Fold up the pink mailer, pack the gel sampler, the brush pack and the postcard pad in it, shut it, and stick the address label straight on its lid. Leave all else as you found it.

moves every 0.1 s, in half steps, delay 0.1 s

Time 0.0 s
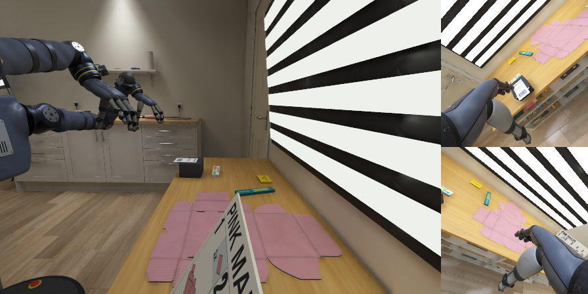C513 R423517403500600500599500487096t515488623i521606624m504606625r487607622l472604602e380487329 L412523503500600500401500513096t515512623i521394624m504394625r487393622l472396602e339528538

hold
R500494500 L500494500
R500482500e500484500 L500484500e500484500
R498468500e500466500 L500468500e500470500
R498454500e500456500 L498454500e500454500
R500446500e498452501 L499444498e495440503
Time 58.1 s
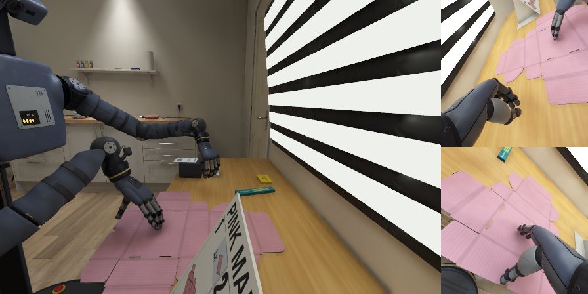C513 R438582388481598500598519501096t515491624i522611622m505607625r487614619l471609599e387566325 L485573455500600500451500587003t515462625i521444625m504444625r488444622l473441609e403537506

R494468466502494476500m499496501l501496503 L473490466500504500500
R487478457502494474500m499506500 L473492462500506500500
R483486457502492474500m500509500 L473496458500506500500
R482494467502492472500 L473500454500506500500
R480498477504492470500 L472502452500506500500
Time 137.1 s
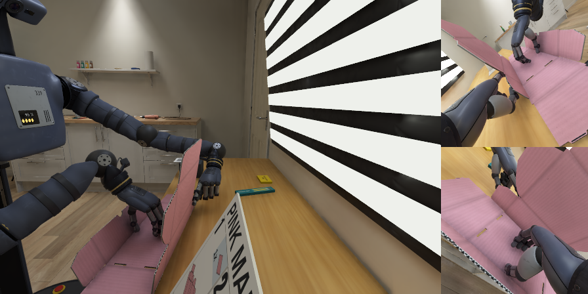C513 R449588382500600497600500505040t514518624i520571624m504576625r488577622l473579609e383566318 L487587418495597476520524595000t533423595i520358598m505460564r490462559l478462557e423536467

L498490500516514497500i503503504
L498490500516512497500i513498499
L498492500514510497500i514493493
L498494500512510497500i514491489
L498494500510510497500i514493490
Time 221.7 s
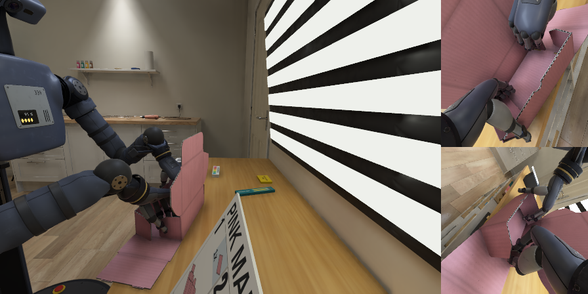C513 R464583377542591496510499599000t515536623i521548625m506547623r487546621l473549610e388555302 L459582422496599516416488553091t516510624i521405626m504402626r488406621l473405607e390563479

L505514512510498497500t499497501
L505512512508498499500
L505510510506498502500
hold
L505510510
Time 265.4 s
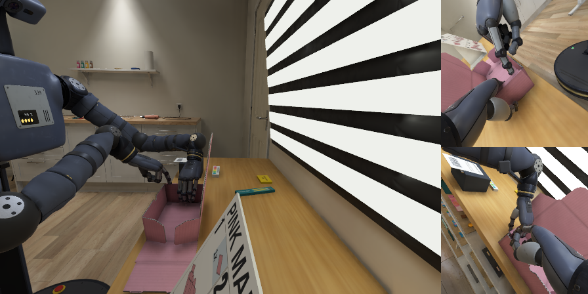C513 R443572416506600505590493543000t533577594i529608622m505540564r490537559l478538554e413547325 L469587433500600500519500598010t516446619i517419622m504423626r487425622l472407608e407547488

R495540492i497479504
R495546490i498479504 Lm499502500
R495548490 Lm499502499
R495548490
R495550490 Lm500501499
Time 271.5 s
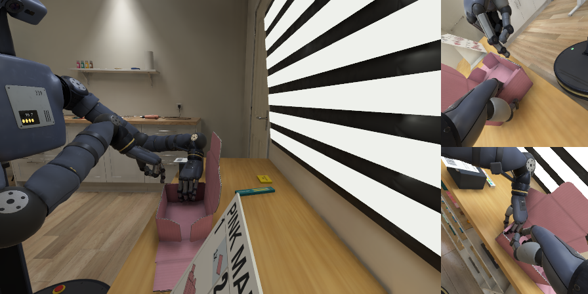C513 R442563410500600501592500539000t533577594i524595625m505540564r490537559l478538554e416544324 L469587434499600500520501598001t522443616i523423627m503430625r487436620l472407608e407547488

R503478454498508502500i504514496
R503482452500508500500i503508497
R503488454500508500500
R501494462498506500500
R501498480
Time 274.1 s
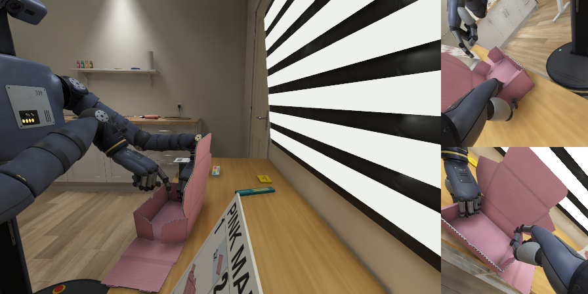C513 R450561378500600501600500500000t533577594i529610621m505540564r490537559l478538554e408542305 L470587434499600500535500594003t520441615i523421627m505423625r487427622l472407608e411545486

R512514439500520500500 L500502498500512500500m498506500r501505499
R510516447500518500500 L500502500500512500500m498509499r501507498
R509520459500516500500 L502502500500510500500m498512498r501508497
R508530473500514500500 L502502500498510500500m500513497r501508496
R507538481500512500500 L502502502498510500500m501513496
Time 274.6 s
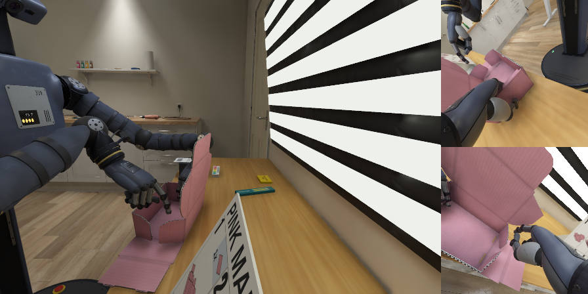C513 R453567364500600501598501482000t533577594i529610621m505540564r490537559l478538554e400541296 L470587433499600500545500589002t521442615i523422627m502428626r488432621l472407608e414543483

R505542488498510500500 L500502500500508500500i499515498r500506498
R503538492498508500500 L500502500500506500500
R502524498500504500500
hold
hold
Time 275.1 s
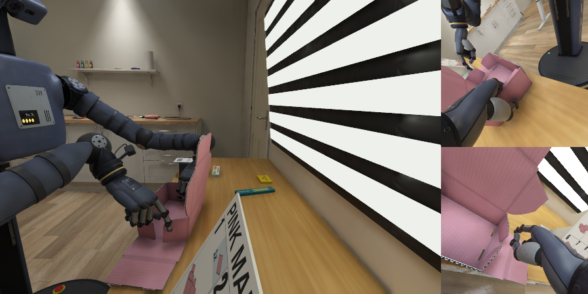C513 R454574362499600501597501476000t533577594i529610621m505540564r490537559l478538554e397544296 L471587434499600500549500587001t522442615i522422627m503429626r488435620l472407608e415542482

hold
hold
hold
R500498500
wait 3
Rt500499503m500500501
Rt499486516i498499502m500498512r500499503l501499501
Rt494459529i495498502m500511540r500499525l502496513
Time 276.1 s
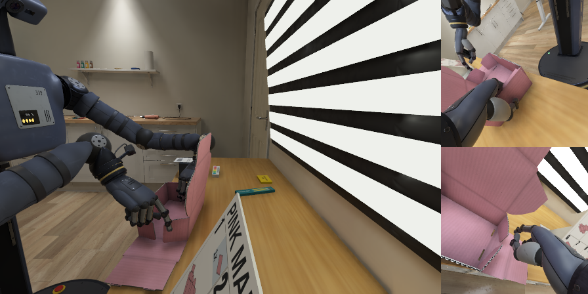C513 R454574362499600501597501476000t533577595i529610621m505540564r490537559l478538554e397544296 L471587434499600500549500587001t522442615i522422627m503429626r488435620l472407608e415542482

Rt488431528i493496503m499542557r497528558l500507541
Rt486429515m499565547r495562558l495541552
Rt487446501m499556522r498565536l493569533
Rm499529504r500542507l496556510
Rm500511499r501518498l497528496
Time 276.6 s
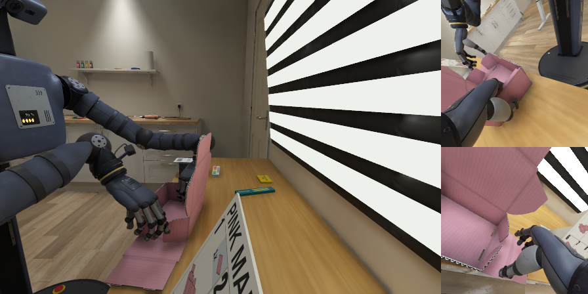C513 R454574362499600501597501476086t519499626i522606624m504595626r486587624l476572609e397544296 L471587434499600500549500587001t522442615i522422627m503429626r488435620l472407608e415542482

Rr500509498l500508497
Rt499500500i500497501m500501499r500504499l499503498
R504502504t500509501i500488501m500491500r500491499l500493503
R513504507t500511501i500485501m500488500r500488500l500490504 L500502500500502498500
R519504509498498500500t500512501i500488500m500488500r500488500l500495502
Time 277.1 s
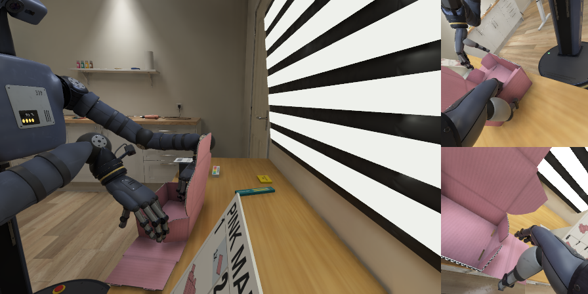C513 R454574362499600501597501476096t515490624i521601625m504603625r487603622l473598606e397544296 L471587434499600500549500587001t522442616i522422627m503429626r488435620l472407608e415542482

R519504513t500505501i500499500m500499500r500495500 L500502498500502500500
R513502517t500521500i499492500m500495500r500495500l499502499e515498513 L500502498500502500500
R505502520500502498500t500502500i500498500m500499500
R500502524t500517499i500489500m500493500r500498500 L500502500498502498500
R498502528500502500500t500494499i500502500m500497500 L500502500498504500500
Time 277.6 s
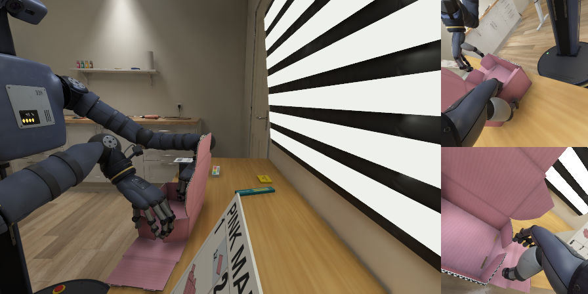C513 R458575366500600500597500477063t515511625i521587626m504592625r487590622l473588609e401544300 L471587434499600501551500586001t522442616i522422627m503430625r488436620l472407608e415541482

R500500530500504500500 L500502500500504500500m502496500r500492503
R498500534500504500500 Lm503494499r500489503
R498500534t500495500i500503500 L500502500500502498500m504493499r499488503
R500500532t501496500 L500502500498504498500m503495499r500498500
R502500530 Lm499501500r500504499
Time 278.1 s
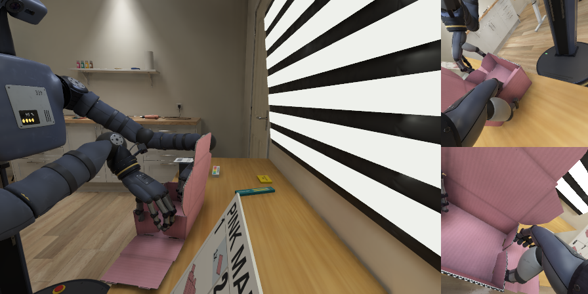C513 R458575374500600500597500474067t514506624i521588626m504589625r487589622l473587610e404547308 L471587434499600501553500585003t522442615i522421627m506424625r488426623l472407608e416541481

R504500530 L500502498500504500500m497504501r500506499
R506502528i501501499
R506500526t503499500
R506500524t502505500i501499500m500499500 L500502498500502500500
R508500522t501511500i500496501m500497500
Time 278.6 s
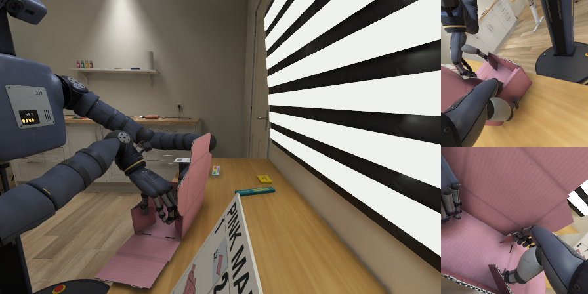C513 R459575382500600500597500474070t514504624i521589625m504589625r487589622l473587610e407548315 L471587434499600501555500584003t522441615i522421627m504426626r487430622l472407608e416541481

R505500516i500495501 L502502498500502500500
Rt500504500i500497500m500499500
Rt500498500i500501500 L500502498
Rt500495500m500501500
Rt500494500i500503500m500502500
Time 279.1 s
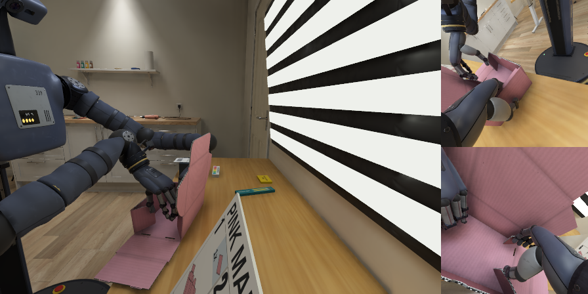C513 R460575385500600500597500474056t515514624i521584626m504586625r487589622l473588610e409548318 L471587434499600501556500583002t522441615i522421627m504426626r487431622l472407608e416540480

hold
hold
Rt500497500
hold
R500496498i500502500
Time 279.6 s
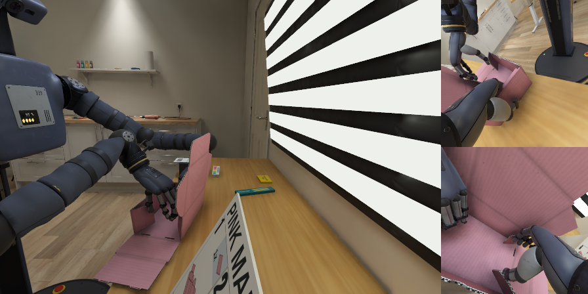C513 R460575385500600500597500474062t515509624i521586626m504587625r487589622l473588610e409548318 L471587433499600501556500583002t522441615i522421627m504426626r487431622l472407608e416540480

R500484498t500496500i500503500m500502500r500501500l499504499e508490497
R502472496t500495500i500504500m500503500r500502500l499505498
R502466496t501495500i500504500m500504500
R500466496t501495500r500502500l500503499
R500468496i500503499
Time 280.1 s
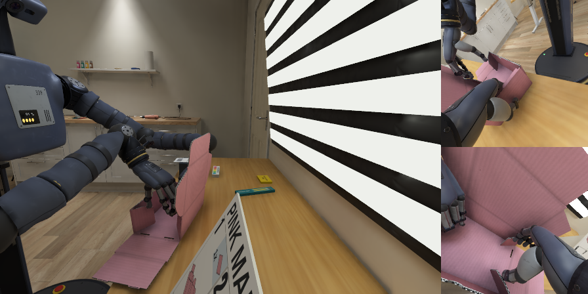C513 R460570384500600500597500474069t514505625i521589626m504590625r487591622l473590609e410546317 L471587433499600501556500583002t522441615i522421627m504426626r487431622l472407608e416540480

R500474496t500499500i500501500
R500484498
hold
Ri500499500
R500500500500502500500
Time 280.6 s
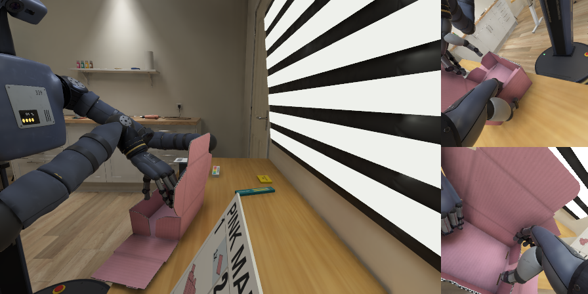C513 R460565383500600500597500474074t515502625i521592626m504592625r487592622l473593608e412545318 L471587433499600501556500583002t522441615i522421627m504426626r487431622l472407608e416540480

hold
R500500500500500500500
R500500496500496500500 L500498500t500488492i500510499
R493498484500490502500 L500492500t500498499i500502500
R488494473500484504500 L500484500t500501500i500499500m500499500r500499500l500499500
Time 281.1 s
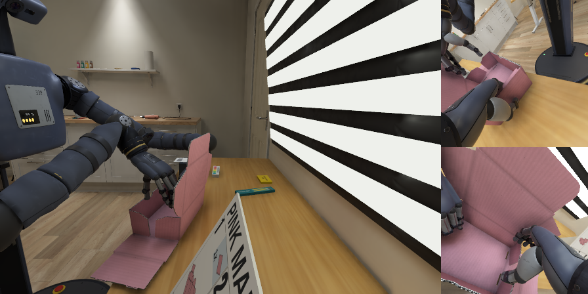C513 R460565383500600500597500475074t515502624i521591626m504592625r487592622l473593608e412545317 L471587433499600501556500583003t522441615i522421627m504426626r487431622l472407608e416540480

R485492465500480504500 L500478500t500502500i500497500m500497500r500497500l500497499
R483492463498478504500 L500476500t500503500i500496500m500496500r500495500l500496498
R483494463498476506500e482480445 L500474500t498511503i500495499m500494500r500493500l500495498
R483494461500476506500 L500474500t495537507i499489498m500487499r500487500l500492496
R483494457500474506500 L500474498t494546507i499485498m500481499r500484500l500487493
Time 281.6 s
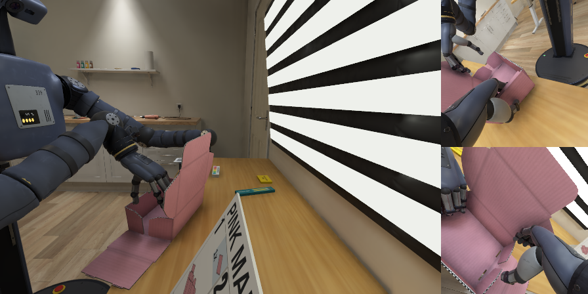C513 R456563374496600498600504493074t515502624i521591626m504592625r487592622l473593608e407542305 L471582433499600501556500583013t522447617i523417627m504422626r487426622l472405607e417539481

R481496455499472508500 L500472498t495538505i499490499m500485500r500485500l500490494
R481496453499472508500 L500470498t497521501i499498500m500494500r500492500l500496497
R481496453500472506500 L500470498t499509500i499505500m500502500
R483496453500470506500 L500470496500498500500t500504500m500505500l500503502e507482514
R480498451499470508500 L499468492500494500500t500503500i500503500l500504503
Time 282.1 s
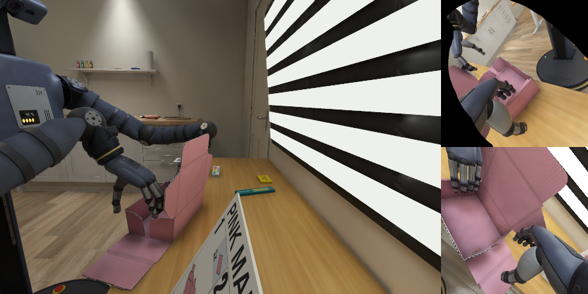C513 R450562361490599496597510521074t515502624i521591626m504592625r487592622l473593608e396533286 L471573433499600501556500583073t515495624i521407625m504406625r487408622l472395601e419536483

R480500451499468508500 L497466490500492500500l500506504
R482500451499468508500 L495468486498490500500e503492508
R482500449499468508500 L497472484498490500500l500504502
R482502451498470506500 L495480482500490500500l500504502
R484504451496470506500 L492490478500488500500l500505502
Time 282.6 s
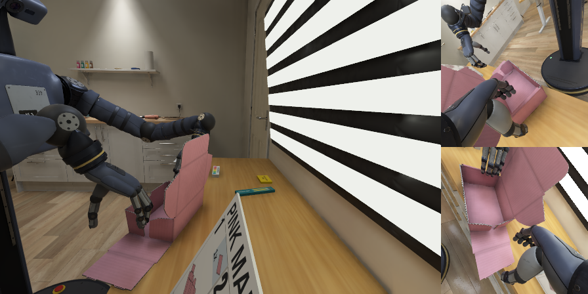C513 R445562349485599491587517546074t515502624i521591626m504592625r487592622l473593608e387525276 L470566430499600500550500587073t515497624i521409625m504409626r487408622l472401605e419534485

R484504451492468507500 L490498479500488500500l500505502
R485508453490468507500 L486502477500488500500
R485512453490470507500 L484502475500488500500
R483516453492470507500 L482502475498488500500
R483516455492470507500 L484502475498488498500
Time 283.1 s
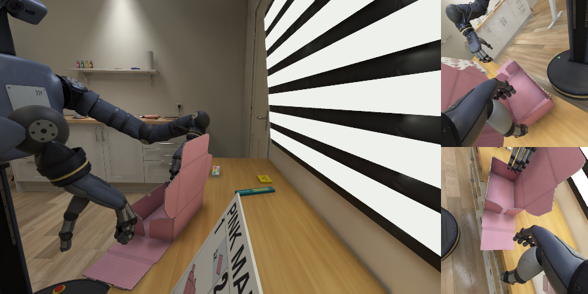C513 R441564335484597480569525568074t515502624i521591626m504592625r487592622l473593608e379518270 L467565424499600501540500592073t515497624i521409625m504409626r487408622l472407608e417537485

R485518457492472505500 L486506477500488498500
R487520459492472505500 L488506479500490500500
R489522459492472507500 L491510481498492500500
R489522461492474507500 L495512482500492500500
R489520465492476505500 L495514484500492500500
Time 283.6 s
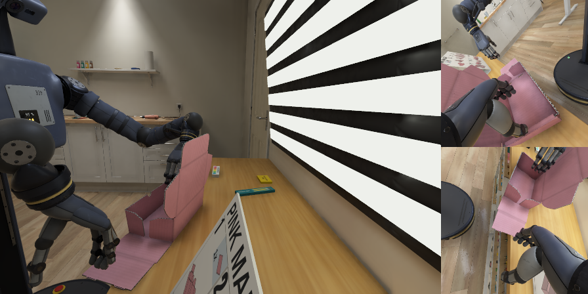C513 R437569323485594470547533582074t515502624i521591626m504592625r487592622l473593608e374513267 L464566418500600500530500595073t515497624i521409625m504409626r487408622l472407608e415541485

R490520467492476505500 L495518484500494500500
R490520467494476504500 L497520486500494500500
R492520471494478504500 L499520486500494500500
R492520473494482502500 L499520488500494500500
R494516478496486502500 L499518492
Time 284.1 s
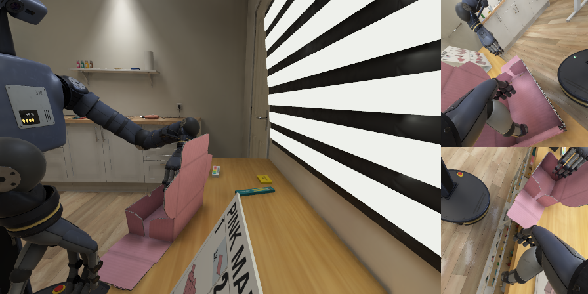C513 R434574314489592461526540588074t515502624i521591626m504592625r487592622l473593608e372512266 L463571414500600500524500597073t515497624i521409625m504409626r487408622l472407608e413543483

R497508488498492502500
hold
hold
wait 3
L498498498
hold
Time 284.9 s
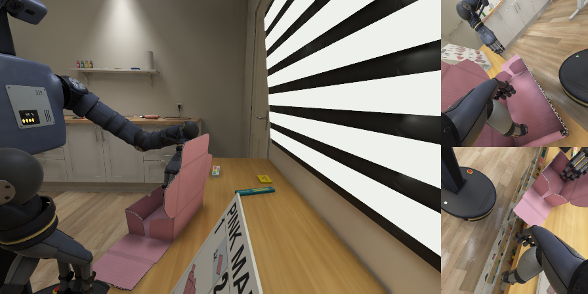C513 R433576311490591459520542589074t515502624i521591626m504592625r487592622l473593608e371512266 L463573413500600500523500597073t515497624i521409625m504409626r487408622l472407608e412544482

L498498500
hold
hold
Rt500508500i500503501m500491500r500492500l498500500
Rt500524500i501516497m499487501r499484500l495492503
Rt499530501i502518496m499489502r497485501l497483504
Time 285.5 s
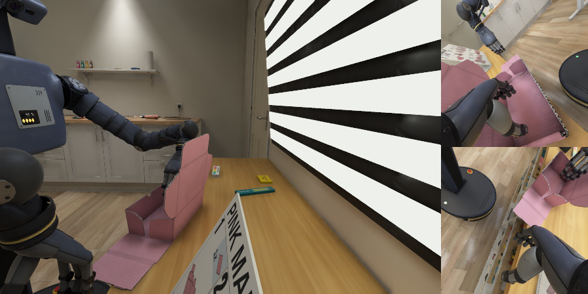C513 R433576311490591459520542589064t515510625i521596626m504584626r487584622l471590609e371512266 L462573412500600500523500597073t515497624i521409625m504409626r487408622l472407608e412544483

Rt501534496i503518495m500483496r499483497l498483504
Rt503533492i503516493m501483495r500483496l500483502
Rt504527491i502512494m501483495r502484495l503484500
Rm501485493r502485494l505485499
Ri501507496m501485492r502485493l506486498
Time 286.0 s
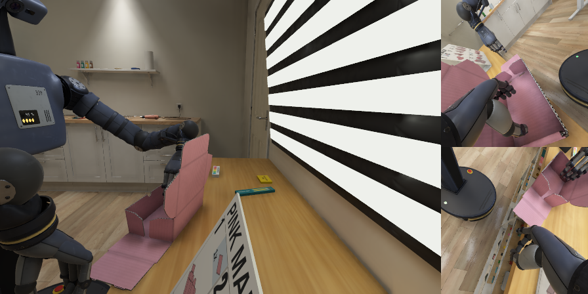C513 R433576311490591459520542589021t518554618i524617619m504563621r487561617l470565613e371512266 L462573412500600500523500597073t515497624i521409625m504409626r487408622l472407608e412544483

Ri501507496m500486491r502486492l506486496
Ri501507495m500487490r502487491l505486495
Ri500507495m500488489r502488490l505486494
Ri500507495m500489489r502489489l505487493
Rm500502505r499505506l500502499
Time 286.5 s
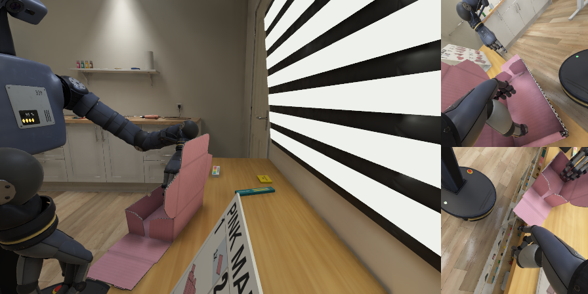C513 R433576311490591459520542589010t519558616i525624615m505542607r490539604l478543606e371512266 L462573412500600500523500597073t515497624i521409625m504409626r487408622l472407608e412544483

Ri501506495m500513510r499512510l499508502
Ri501506495m500513510r499512510l499514506
Ri501506495m500514509r500514508l499515505
Ri501506495m500515508r500515507l501516503
Ri501506494m500516507r499515507l500516502
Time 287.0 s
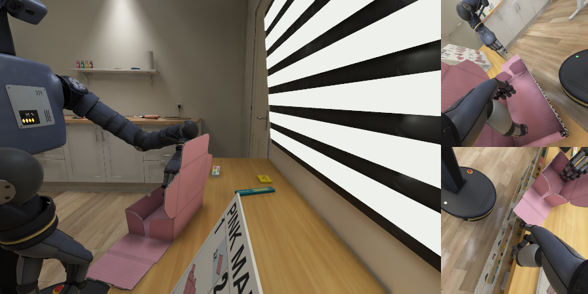C513 R433576311490591459520542589023t519559616i526635607m505558620r489556616l477559610e371512266 L462573412500600500523500597073t515497624i521409625m504409626r487408622l472407608e412544483

Ri500506494m500516506r499516505l499516501
Ri500506494m500517505r499517504l497515500
Ri500505494m500518503r499517503l497514499
Ri501505494m500518502r499517502l497513498
Ri501504494m500518501r499518500l497512497
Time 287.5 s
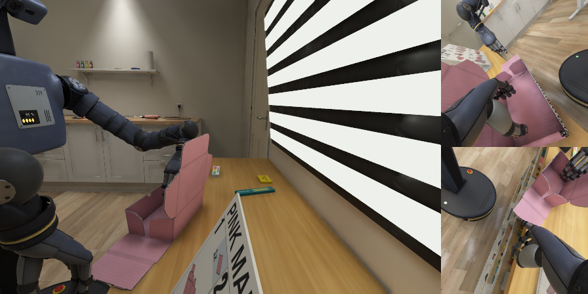C513 R433576311490591459520542589038t519558616i526641601m505583627r488580622l474581611e371512266 L462573412500600500523500597073t515497624i521409625m504409626r487408622l472407608e412544483

Rm500518499r499518499l497511497
Rm500519498r498518497l497511496
R498500500i500504495m500519496r498518496l497511495 Lt500496500i500505500m500504500r500503500l500508502
R486504503502502498500m500518495r498518495l498510495 L498506500t500495500i500506500m500505500r500504500l500509501
R474512506506502498500t501500500i500503497m500518494r499517493l497511494 L494512500t500495500m500505500l500508501
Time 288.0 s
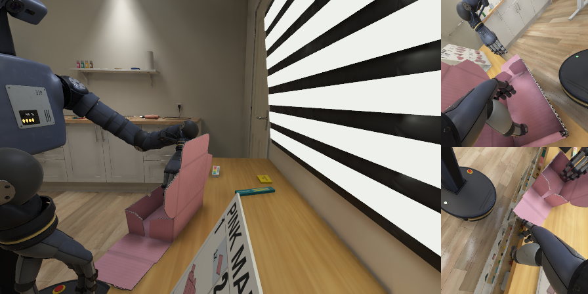C513 R433576311491591459520542589055t519558616i527644596m505612625r485608620l470598605e371512266 L462573412500600500523500597069t515496624i521411625m504411626r487410622l472411609e412544483

R465516509510504497500t502500500i500499500m500518492r499517492l497511493 L492516503500502500500t500495500i500506500m500505500r500504500l500505500
R463520509512504497500t502499501i500498502m500517491r499516491l497508494 L494516502t500495500i500505500m500505500r500504500l500505500
R465524509512504497500t502497502i500498502m500516490r499515490l497508494 L496520502500502500500t500495500i500505500m500505500r500504500l500505500
R470528506512506497500t502497502m500512492r499512491l497509493 L496522502500502500500t500495500i500505500m500505500r500505500l500505500
R478530506512506497500t502497502m500508495r499509493l497508492 L498522502t500496500i500505500m500505500r500505500l500505500
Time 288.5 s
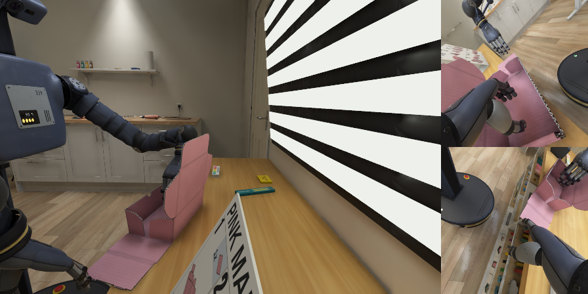C513 R423583314492595469525532591071t521556618i527644596m505641611r483636605l465615594e363504263 L461578413500600500524500597052t515487624i521420625m504419626r487416622l472422609e410546483

R486532503514504497500m500506496r499506495 L498520500t500496500i500505500m500505500r500505500l500505500
R492534499516502495500t502498501m500505497r499505496l498505495 L498522500t500496500i500505500m500506500r500505500l500505500
R498536496516502495500m500505496r500504496 L500522500t500496500i500505500m500506500r500505500l500505500
R500536498514500495500t502499500m500505496r500503497l498505495 L500520500t500496500i500505500m500506500r500506500l500505500
R498534500514500497500t502500499m500505496l499504495 L498518498t500496500i500504500m500506500r500506500l501505500
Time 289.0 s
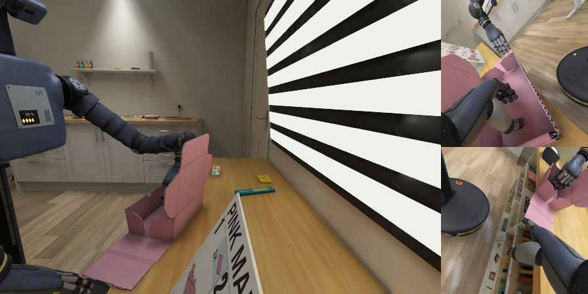C513 R422591314495598481528520594078t524553619i527643597m505649605r482644598l463621588e361503263 L461583413500600500524500597040t515482624i521427625m504427626r487424622l472429609e409548483

R500532500512500497500t502501499l499503496 L498518498t500496500i500505500m500506500r500506500l501505500
R500528498510500497500t502502499l500501499 L500514500t500496500i500505500m500506500r500506500l500505500
R500518498506500498500t502503498 L502508500t500496500i500505500m500506500r500506500l500505500
R500506500t502502499 Lt500495500i500505500m500506500r500506500l500505500
Rt502500500l500500499 Lt500495500i500505500m500506500r500506500l500505500
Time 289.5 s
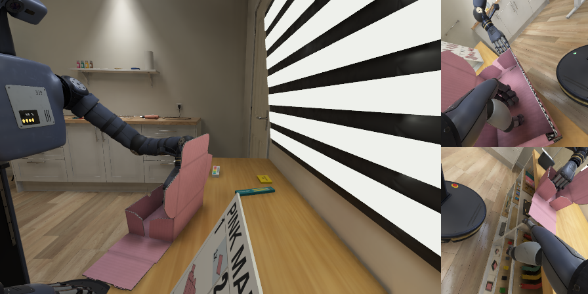C513 R422598314497599489529511595078t527555617i527643597m505654602r482645597l462624585e361505263 L461587413500600500524500597026t515476624i521435625m504436626r487433622l472437609e408549482

Lt499495500i500505500m500506500r500506500l500505500
Rt502499501l499502498 Lt499495500i500505500m500506500r500506500l500505500
Rt502499501l499503496 Lt500495500i500505500m500506500r500506499l500505500
Rt502498501 L500506500t500495500i500505500m500506499r500506499l500505500
Rt502498501l500499501 L498512500t500495500i500505500m500505499r500506500
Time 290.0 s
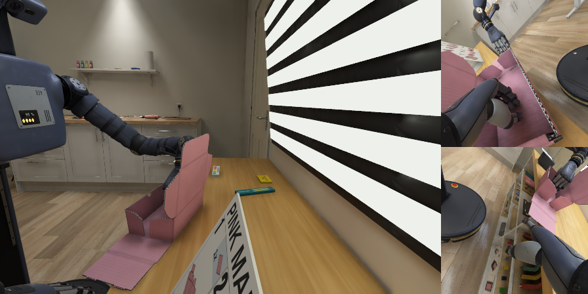C513 R422598314497599489529511595079t530554618i527643597m505654602r482645597l461625583e361506263 L461587413500600500524500597010t515469624i521442625m504445626r487442622l472444609e408549482

L498514500500502500500t500495500i500505500r500505500
Rt502500500 L498518500t500494500i500505500r500504500
Rt502500499 L500522500t500493500
Rt502501499 L500524498t500492499
Rt502502498 L498526498t499491499
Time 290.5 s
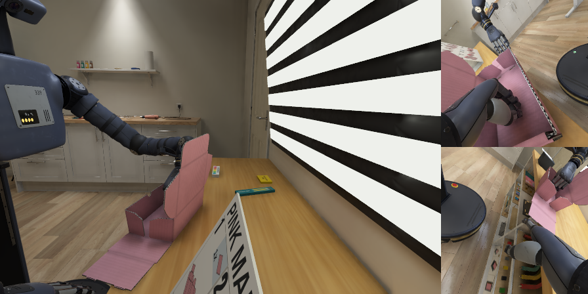C513 R421598314497599489529511595080t533553618i527643597m505654602r482645597l461623585e361505263 L461587413501600500525500597001t516466626i521449626m504449625r487449621l472447609e408549482

Rt501503498 Lt500486496i500506498m500502499
Rt501502498 Lt502470487i499514494m501507497
Rt502501499 L498524498t505456476i498520490m501511495
Lt506457474i497519489m501509495
Lt506461477
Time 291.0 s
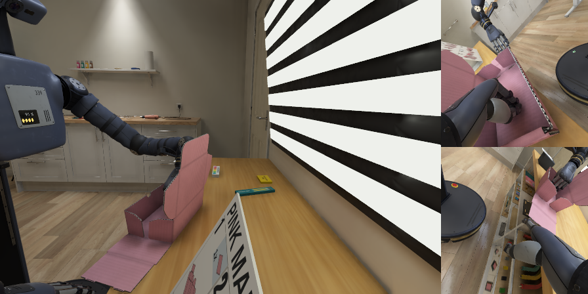C513 R421598315497599489529511595078t535556616i527643597m505654602r482645597l461623585e361506263 L461588413501600501525499597000t514457623i522452625m504454623r487449621l472447609e408549482

Rt502499500
Rt502498501
R502500502t502498501
R507500514t502498501 L496522498
R510500525502500500500t502498501 Li497520489
R512500529 L496524498
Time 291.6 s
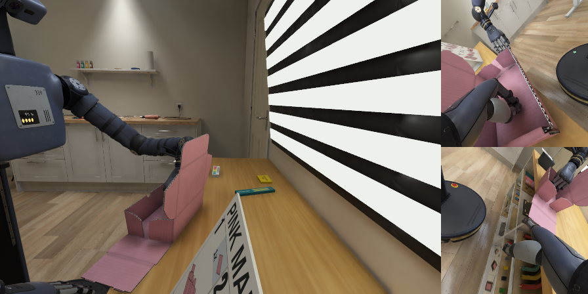C513 R422598316497599489529511595080t538554617i527643597m505654602r482645597l461623585e361506263 L461588413501600500525500597000t515457623i522452625m507453624r487449621l472447609e408549482

R512498527502500502500t502499500m499500499
R514496523506500500500m499503496
R515490517510500497500t501501499m499504493
R515484515514500497500t501501499m499503495
R517480515516500497500t501501499 L498526498
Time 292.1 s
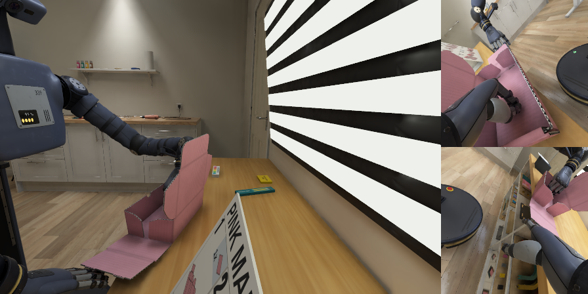C513 R425596322498600494529507596082t541552617i527643597m504655600r482645597l461623585e363510264 L461588413501600500525500597000t515457623i521452625m507453624r487449621l472447609e408549482

R519478519516500497500t501501499m500498503
R524476522516500497500t501501499m500496507
R528478526516500495500t501501499m501495507
R526482526516500495500t501501499m501494507
R524486526516500497500t502500500m501497503
